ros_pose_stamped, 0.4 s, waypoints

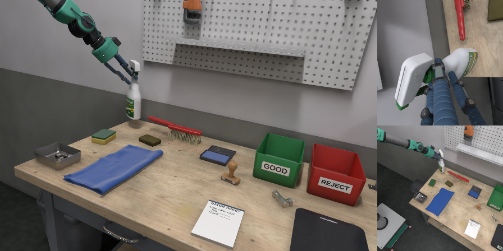R 522 875 246, 38 59 -72, 53 -77 -35, 35. Camera 1276 -103 468, -39 86 -34, 90 44 8
pose: {position: {x: 0.5218, y: 0.8754, z: 0.2455}, orientation: {x: -0.901, y: -0.215, z: -0.274, w: 0.260}}
gripper: {position: 0.0346}

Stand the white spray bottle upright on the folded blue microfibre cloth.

pose: {position: {x: 0.5223, y: 0.8728, z: 0.2540}, orientation: {x: -0.899, y: -0.215, z: -0.277, w: 0.262}}
gripper: {position: 0.0000}
